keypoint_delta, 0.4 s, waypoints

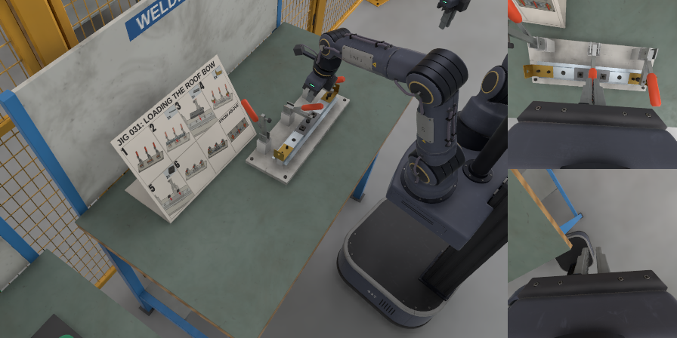R 686 923 1298, 0 100 0, 85 0 53, 13. L 174 913 921, -17 98 12, 56 0 83, 2. Base. Camera 1085, 0 81 58, 100 0 0

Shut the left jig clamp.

R500500500 L358484499502500504497500497 B500500500
